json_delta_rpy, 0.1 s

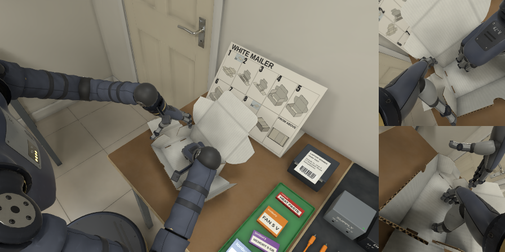R 525 -91 819, 19 1 -98, 6 100 2, 70, tips 14 3 124, 20 88 125, 4 88 125, -13 90 121, -27 92 108. L 508 36 886, -17 0 -98, -98 2 17, 96, tips 15 32 110, 21 -126 110, 4 -129 110, -12 -127 108, -30 -121 88. Base. Camera 244 -478 1569, 37 55 -75, 83 -55 1

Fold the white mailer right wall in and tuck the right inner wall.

{"right": {"grip": 0.71}, "left": {"position": {"x": -4.9, "y": 0.7, "z": -4.1}, "rotation": {"roll": 0.0, "pitch": -1.8, "yaw": 0.1}, "middle": {"middle_x": -0.2, "middle_y": 1.2, "middle_z": 0.5}}}
